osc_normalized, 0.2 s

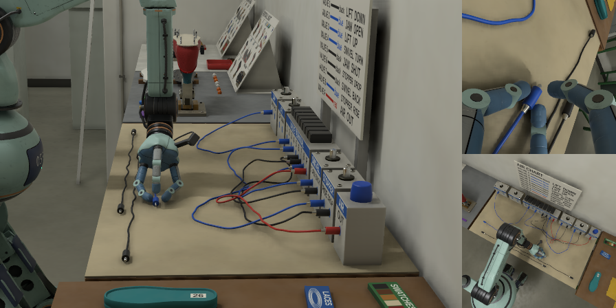R 352 -194 804, -2 -83 -56, -87 -26 41, 22, tips 0 -19 147, 16 10 147, -17 9 146. Base. Camera 401 -1763 1344, 7 96 -28, 100 -6 2

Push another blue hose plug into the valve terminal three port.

[-0.007, 0.000, -0.008, -0.001, 0.001, 0.071, 0.68, 0.000, 0.000, 0.000, 0.000, 0.000, 0.000, 0.001, 0.007, 0.007, 0.000, 0.000, 0.000]
